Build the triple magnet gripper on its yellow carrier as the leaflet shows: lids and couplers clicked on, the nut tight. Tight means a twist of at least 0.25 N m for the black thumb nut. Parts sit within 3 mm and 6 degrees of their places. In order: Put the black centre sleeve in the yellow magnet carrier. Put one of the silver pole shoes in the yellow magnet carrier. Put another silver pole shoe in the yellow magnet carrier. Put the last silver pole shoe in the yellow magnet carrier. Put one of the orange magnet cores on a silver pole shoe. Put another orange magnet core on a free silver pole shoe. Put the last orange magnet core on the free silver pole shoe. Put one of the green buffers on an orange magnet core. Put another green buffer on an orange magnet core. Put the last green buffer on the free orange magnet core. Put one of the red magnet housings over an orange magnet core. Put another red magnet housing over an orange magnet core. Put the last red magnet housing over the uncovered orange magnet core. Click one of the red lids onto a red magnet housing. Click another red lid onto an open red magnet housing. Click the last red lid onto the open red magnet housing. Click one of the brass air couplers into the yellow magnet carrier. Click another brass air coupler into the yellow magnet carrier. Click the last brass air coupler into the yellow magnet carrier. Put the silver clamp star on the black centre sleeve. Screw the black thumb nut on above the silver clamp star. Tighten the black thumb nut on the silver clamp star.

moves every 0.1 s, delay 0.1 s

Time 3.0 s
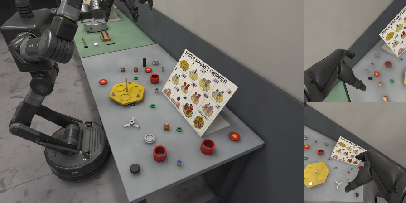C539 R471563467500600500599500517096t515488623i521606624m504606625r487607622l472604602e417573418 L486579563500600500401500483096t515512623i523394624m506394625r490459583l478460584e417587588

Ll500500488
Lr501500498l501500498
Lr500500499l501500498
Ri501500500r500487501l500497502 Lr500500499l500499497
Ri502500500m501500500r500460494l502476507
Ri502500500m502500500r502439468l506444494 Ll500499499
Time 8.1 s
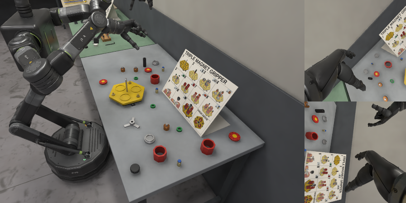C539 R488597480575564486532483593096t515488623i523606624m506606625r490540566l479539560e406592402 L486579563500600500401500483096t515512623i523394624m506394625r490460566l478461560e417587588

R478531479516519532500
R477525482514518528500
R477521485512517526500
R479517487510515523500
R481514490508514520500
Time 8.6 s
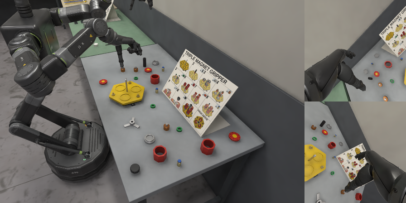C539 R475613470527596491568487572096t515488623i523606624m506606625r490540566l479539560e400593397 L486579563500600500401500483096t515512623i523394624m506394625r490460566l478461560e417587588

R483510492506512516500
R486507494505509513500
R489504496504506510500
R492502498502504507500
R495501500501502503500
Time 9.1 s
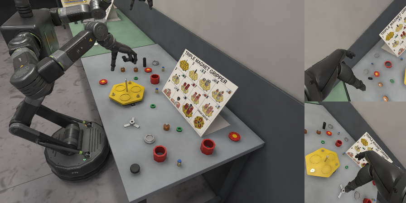C539 R467618467502600499581499558096t515488623i523606624m506606625r490540566l479539560e398594396 L486579563500600500401500483096t515512623i523394624m506394625r490460566l478461560e417587588

hold
R499499501
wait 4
R498498501
R497497501
hold
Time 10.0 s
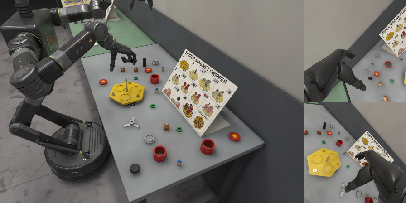C539 R467619466500600500582500557096t515488623i523606624m506606625r490540566l479539560e397594395 L486579563500600500401500483096t515512623i523394624m506394625r490460566l478461560e417587588

hold
hold
B501499501
B506492506
R500499501 B513482513
B522472521
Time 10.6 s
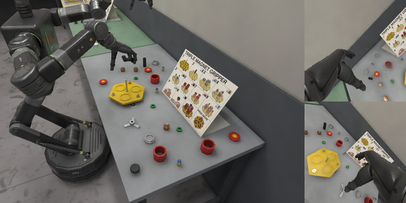C539 R468617467501600500581500559096t515488623i523606624m506606625r490540566l479539560e399594395 L487578564500600500402500482096t515512623i523394624m506394625r490460566l478461560e418587587

R504502497 B529463528
B534457533
B536454536
B538453537
B536454535
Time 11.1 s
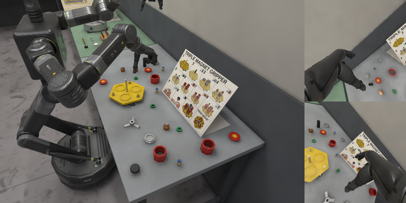C539 R496619463500600500574500568096t515488623i523606624m506606625r490540566l479539560e432594385 L503579561499600501405500470096t515512623i523394624m506394625r490460566l478461560e430587578

B531460530
B526467525
B518477518
B510487510
hold
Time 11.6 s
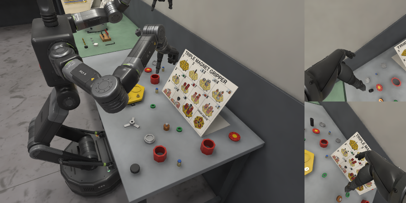C539 R519619463500600500567500574096t515488623i523606624m506606625r490540566l479539560e466594379 L517579562499600500408499461096t515512623i523394624m506394625r490460566l478461560e442588571

hold
hold
hold
hold
hold
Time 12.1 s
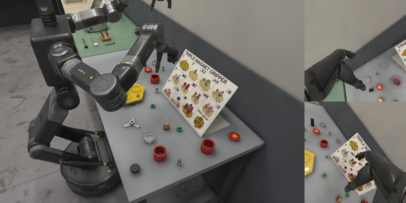C539 R518618464501600500567500574096t515488623i523606624m506606625r490540566l479539560e467594379 L515578563500600500408500461096t515512623i523394624m506394625r490460566l478461560e443587570

hold
hold
hold
hold
R499501500t500503501i500494501m500497500 L497504502500501500500t500497501i500506501m500503500
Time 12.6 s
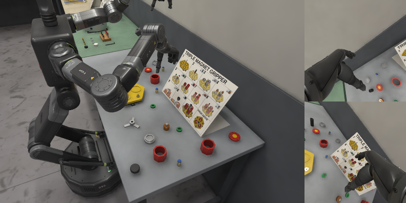C539 R518618464500600500567500574096t515488623i523606624m506606625r490540566l479539560e467594379 L516579562500600500408500461096t515512623i523394624m506394625r490460566l478461560e443587570

R499504500t500508501i500489501m500492500 L495510504500502500500t500492501i500511501m500508500e497510510
R499509501t500512501i501486501m500488500 L491521508500504500500t500488501i501514501m500512500e492518522
R498513501t500512500i501494500m500488500 L487530512500506500500t500488500i501512500m500512500e486523532
R498518501t500504500i500496500m500495500 L483540515500508500500t500489500i500511500m500512500e480530538
R498522500t500505500i500497500m500495500 L482545515499509500500t500488500i500511500m500512500e477537535
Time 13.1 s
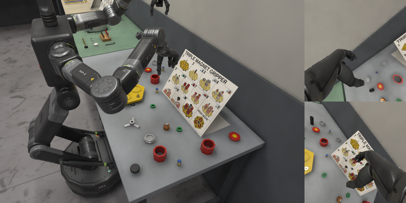C539 R518623464500600500567500574077t515501624i524592626m506593625r490540566l479539560e467595378 L513589565500600501405500468075t515499624i524411626m506407625r490460566l478461560e440594579

R499528500t500511501i499494500m500495500r500500499l500500499 L481549516499509500500t500486500i500511500m500512500e477542529
R499531499t500503500i500499500m500498500r500499500l501500500 L481550516499510500500t500489500i500505500m500511500e475544524
R499533499t500509500i500496500m500495500r500500499l500500499 L482549516500510500500t500496500i500504500m500505500e473541521
R498533499t500496500i500502500m501500500r500500501l500500501 L482549516500509500500t500497500m500503500
R498532500t500497500 L481550517500509500500t500492499i499506499m500504499r500500499l501500499
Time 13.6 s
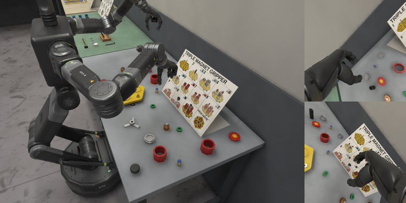C539 R519639463500600500567500574063t515509625i524587626m506588625r490540565l479539559e465598376 L504615574500600501401500484047t515484624i524423626m506422625r490460566l478461560e427615594

R499528500m500502500 L481549516499509500500t500499500i500501500m500501500l501500500
R499524500 L482549516499509501500t500501500i500499500
R499520500l500500499 L483550516500509501500
R498516501500501500500 L483550515500509500500t500501500
R498512501 L483549515500509500500
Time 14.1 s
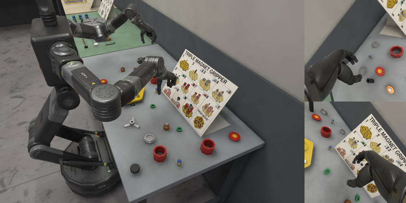C539 R519652463500600500567500574069t515505625i523589626m506589625r490540566l478539560e464601376 L495641582499600501400499500044t515483624i524424625m506424625r490460566l479461559e410633601

R498508501 L484546514500508500500
R499504500 L486541512500507500500
R499502500 L490534508
L494526505500502499500
L497519502
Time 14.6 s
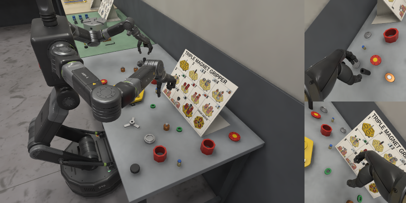C539 R518656463500600500567500574069t515505625i523589626m506589625r490540566l478539559e464602376 L489663588499600500401499512044t515483624i524424625m506424625r490460566l479461559e395643603

L499512500500501500500
L499505500
L499501500
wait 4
L499498500
hold
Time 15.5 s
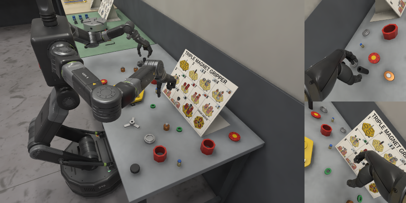C539 R518656463500600500567500574069t515505625i523589626m506589625r490540566l478539559e464602376 L489667588500600501401500513044t515483624i524424625m506424625r490460566l479461559e393645603

hold
hold
L499500501
L499503500
L499507500
L499509500
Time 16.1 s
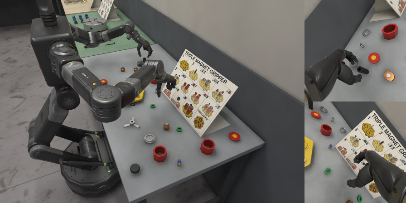C539 R518656463500600500567500574069t515505625i523589626m506589625r490540566l478539559e464602376 L489668588500600501401500513044t515483624i524424625m506424625r490460566l479461559e393645603

L499511500
L499512500
L498511500
L498508500
L499504500
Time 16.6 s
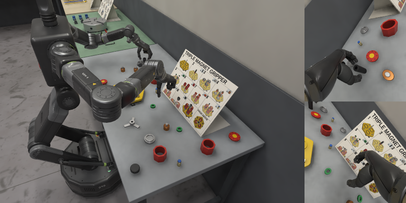C539 R518656463500600500567500574069t515505625i523589626m506589625r490540566l478539559e464602376 L488674588499600500401499513044t515483624i524424625m506424625r490460566l479461559e391647602

hold
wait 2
Lt500495500i500505500m500505500
hold
Li500505500m500505500
Lt500496500i500505500m500505500
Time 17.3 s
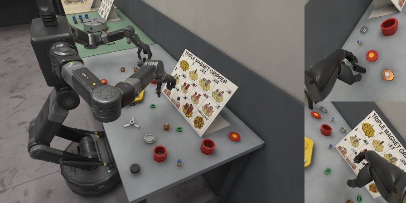C539 R518656463500600500567500574069t515505625i523589626m506589625r490540566l478539559e464602376 L489675588500600501401500513037t515479624i524427625m506427625r490460566l479461559e391647602

Li500505500m500505500
Lt500496500i500505500m500505500
Lt500496500i500505500m500505500
Lt500496500i500505500m500505500
Lt500496500i500505500m500505500
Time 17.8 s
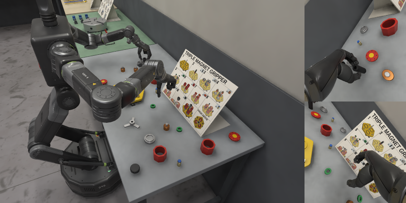C539 R518656463500600500567500574069t515505625i523589626m506589625r490540566l478539559e464602376 L489675588500600501401500513026t515475624i524434625m506434625r490460566l479461559e391647602

Lt500496500i500505500m501505500
Lt500501500m501505500
Lt500493498i499503499m500503498
Lt501484495i499506497m499506496r500500497l500500498
Lt502476492i498508496m499508495
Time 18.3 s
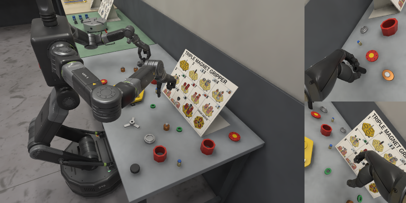C539 R518656463500600500567500574069t515505625i523589626m506589625r490540566l478539559e464602376 L489675588500600501401500513019t515473625i524440626m507440626r490460566l479461559e391647602

Lt502478493i499509497r500500497l501500497
Li498510497m500509496r500500497l501499497
L499496500m500510496
L499491498r500500497l500500498
L501483491r500500497l500500498
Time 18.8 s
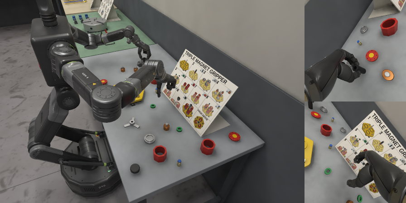C539 R518656463500600500567500574069t515505625i523589626m506589625r490540566l478539559e464602376 L488675588500600501401499513016t516470624i524439625m506439625r490460562l479460556e391647602

L503476479
L504471466500499500500r500499498l500499498
L504470456
L502470451500498500500
L500472448500498500500r499499499l500499499
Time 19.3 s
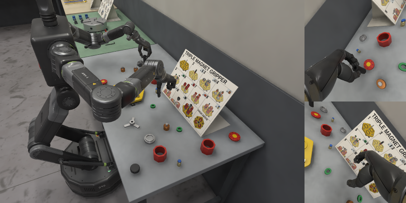C539 R518656463500600500567500574069t515505625i523589626m506589625r490540566l478539559e464602376 L490665577500600501401500512016t516470624i523439625m506439625r490460558l479460553e398646599

L497474449500498500500
L495474450500497500500
L492475450499497500500r500499499
L489476449499496500500
L486477450500496500500
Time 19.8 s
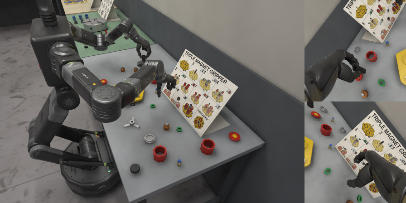C539 R518656463500600500567500574069t515505625i523589626m506589625r490540566l478539559e464602376 L489650548500600500400500507016t516470624i523439625m506439625r490458557l478459552e413645590

L483477450500496500500e531486479
L479478451500495501500e531475487
L476479453500494501500e531466489
L473480453500494500500e532462486
L470483453499494500500e531459483
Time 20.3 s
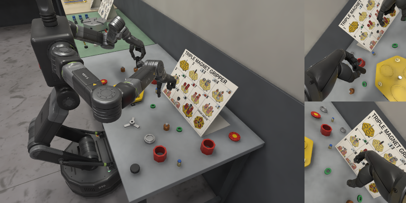C539 R518656463500600500567500574069t515505625i523589626m506589625r490540566l478539559e464602376 L479639522500600501400500498016t516470624i523439625m506439625r490458556l478459551e428636580

L470487456499494500500e529453483
L471492462500494501500e525450483
L477501473500495501500e517460487
L484510484e509476493
L492515493499499500500e503489500
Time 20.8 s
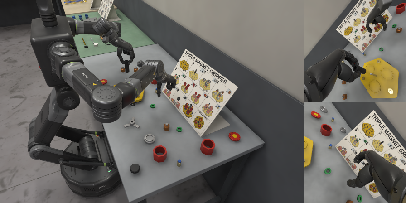C539 R518656463500600500567500574069t515505625i523589626m506589625r490540566l478539559e464602376 L465634501500600501401500488016t516470624i523439625m506439625r490458556l478459551e441613572

L497514499499499500500e500494502
L499509501e499497502
hold
hold
hold
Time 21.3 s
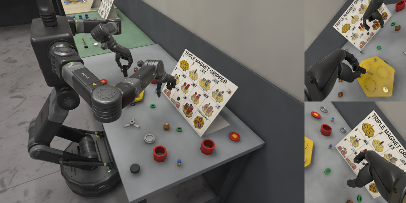C539 R518656463500600500567500574069t515505625i523589626m506589625r490540566l478539559e464602376 L463640499500600500401500486016t516470624i523439625m506439625r490458556l478459551e442610573

hold
L499501500e501496500
L499503499e501493500
L499504499e501492500
L499504500e501492500
L498505500e501492501
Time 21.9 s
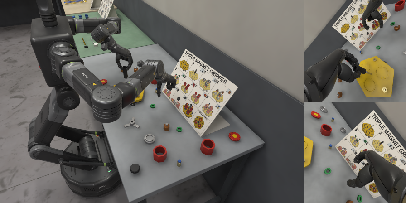C539 R518656463500600500567500574069t515505625i523589626m506589625r490540566l478539559e464602376 L463641499500600500401500486016t516470624i523439625m506439625r490458556l478459551e442608573

L499504501e500492501
L499503501e500492501
L499503501e501492501
L499504501e501492500
L499504501e500492501
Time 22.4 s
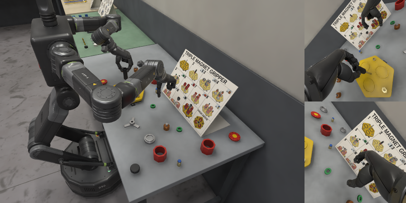C539 R518656463500600500567500574069t515505625i523589626m506589625r490540566l478539559e464602376 L463644499500600500401500486016t516470624i523439625m506439625r490458556l478459551e442604574

L499503501e500491500
L499503500e501492499
Le501495499
hold
hold
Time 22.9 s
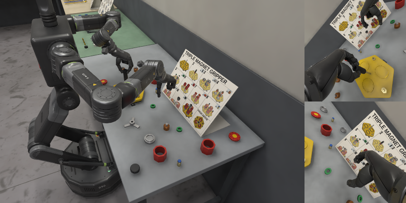C539 R518656463500600500567500574069t515505625i523589626m506589625r490540566l478539559e464602376 L463646499500600500401500486016t516470624i523439625m506439625r490458556l478459551e442600574

hold
hold
L498506501
L498513501
L499522501
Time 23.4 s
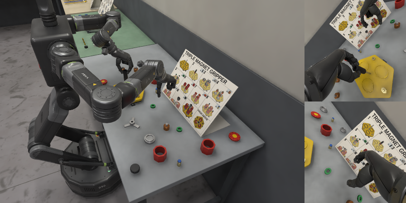C539 R518656463500600500567500574069t515505625i523589626m506589625r490540566l478539559e464602376 L463648499500600500401500486016t516470624i523439625m506439625r490458556l478459551e442600575

L499529501
L499532501
L499530501e499515499
L499525501e499512499
L499520500e499510498
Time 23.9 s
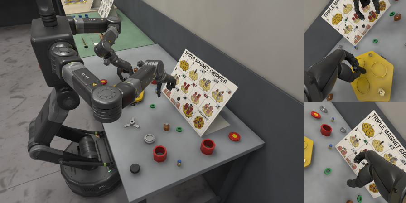C539 R518656463500600500567500574069t515505625i523589626m506589625r490540566l478539559e464602376 L463663499500600500401500486016t516470624i523439625m506439625r490458556l478459551e441609575

L499513500
L499507500
L499502501
hold
hold
R500493501 Lt501490497i499505498m499505498
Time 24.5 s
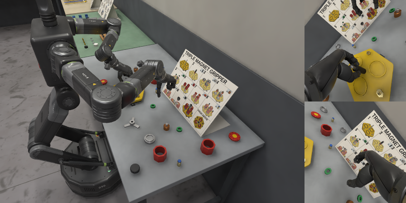C539 R518656463500600500567500574069t515505625i523589626m506589625r490540566l478539559e464602376 L463668499500600500401500486016t515470624i523439625m506439625r490458556l478459551e441612574

R500487503 L499499501t500499500i500501500m500501500
R501477508 Lt500501500i500499500m500499500
R502469514 Lt500501500i500498500m501498500
R505461523500501500500 Lt500502500i500498500m500498500
R508460531499502500500 L499498501t500502500i500497500m500497500
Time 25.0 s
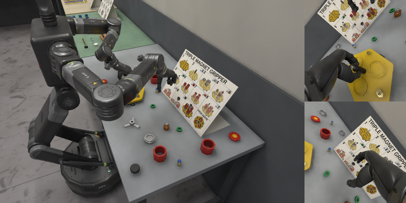C539 R519648466500600500567500574069t515505625i523589626m506589625r490540566l478539559e466601378 L463668499500600500401500486020t515472624i524438625m506438625r490458556l478459551e441612574

R510461537499502500500e528489531 L499495502t500508500i500490500m500489500r500500503l500501502
R510464541500502500500e528486536 L501490505500501500500t500513500i500485500m500485500r500501504l501503503
R510468543500503499500 L506487516500502500500t500517500i500482500m500482500r500503505l500502505
R511471546500503499500 L512484528500504500500t500518500i500483500m500483500r500501505
R512476547500503500500 L517488540500506500500t500511500r500500504l500500503
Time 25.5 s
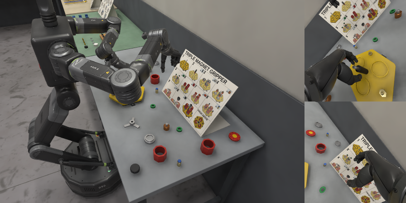C539 R524631482500600500570501572069t515505625i523589626m506589625r490540566l478539559e480595394 L464665500500600500401500487042t515482624i524425626m506425625r490459560l479461554e440610577

R513478549500503500500 L521490548500507500500r500499503e470484546
R512483550500503499500 L522495551500508500500r500500502l501500502e466486544
R511487550500503499500 L522497551499508500500r500500502e465489538
R512492550500503499500 L522499551499508500500l500500502e464492535
R513497550500503499500 L521499550500507499500l500500501
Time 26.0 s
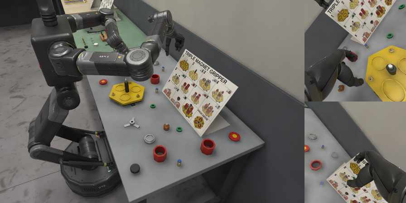C539 R532620510500600499574501567069t515505625i523589626m506589625r490540566l478539559e490590420 L476661525499600500400499500070t515496624i524411626m506411625r490460565l479461558e425603599

R513506551500503499500 L522500551500507499500
R513514550 L522502550500508500500
R512524545501502499500e498507546 L522503550500508500500
R510532540501503499500 L523503550500508499500
R508540533 L523504550500507499500
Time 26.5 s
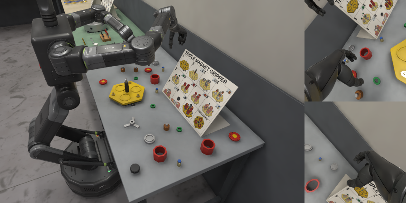C539 R539623533500600499576501564070t515505625i523589626m506589625r490540566l478539559e492590447 L487662548499600500401499513070t515496624i524411626m506411625r490459566l478461559e410600611

R506545526 L523505549500507500500e493498504
R505549518500501499500 L522507548501508500500e498500501
R504550513 L523507547501508499500
R503552508501501499500 L522510547500508499500
R501554505 L521512546500507500500
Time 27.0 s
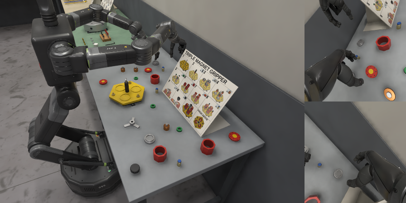C539 R543648549500600499579501562070t515505625i523589626m506589625r490540566l478539559e489601462 L501666577499600500404499527070t515496624i524411626m506411625r490459566l478461559e407601612

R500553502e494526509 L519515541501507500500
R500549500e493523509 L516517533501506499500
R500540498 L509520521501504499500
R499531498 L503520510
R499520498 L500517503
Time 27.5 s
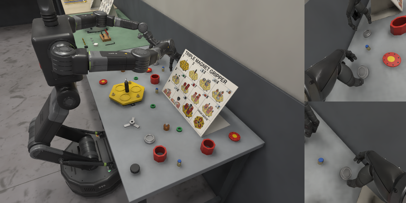C539 R544674551500600499579500562070t515505625i523589626m506589625r490540566l478539559e486614466 L510674597499600500407499537070t515496624i524411626m506411625r490459566l478461559e413610608

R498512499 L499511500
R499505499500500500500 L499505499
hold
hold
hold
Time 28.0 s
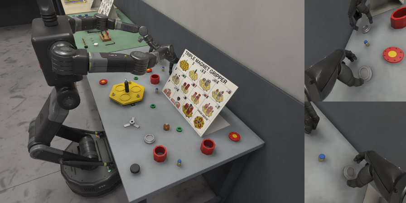C539 R544680551500600499579500561070t515505625i523589626m506589625r490540566l478539559e485617468 L510680598500600500407499538070t515496624i524411626m506411625r490459566l478461559e414614607

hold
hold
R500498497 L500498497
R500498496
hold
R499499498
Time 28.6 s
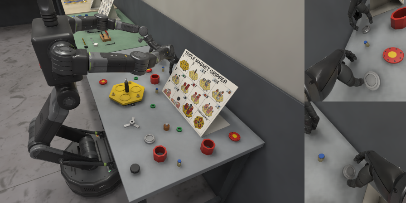C539 R544680550500600499579500561070t515505625i523589626m506589625r490540566l478539559e485617467 L510680597500600500407499538070t515496624i524411626m506411625r490459566l478461559e414614607

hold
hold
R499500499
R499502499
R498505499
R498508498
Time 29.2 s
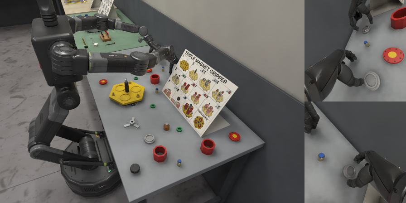C539 R544681550500600499579500561070t515505625i523589626m506589625r490540566l478539559e485618467 L510680597500600500407499538070t515496624i524411626m506411625r490459566l478461559e414614607

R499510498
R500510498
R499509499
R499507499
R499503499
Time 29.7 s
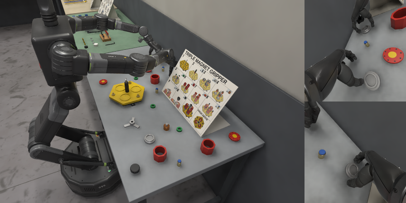C539 R544686550500600499579500561070t515505625i523589626m506589625r490540566l478539559e483621469 L510680597500600500407499538070t515496624i524411626m506411625r490459566l478461559e414614607

hold
hold
Rt500501500i500498500m500497500 L499496498
Rt500507500i500492500m500492500 L498493498
Rt500510500i500489500m500488500 L495488499
Rt500510500i500489500m500488500 L490484499
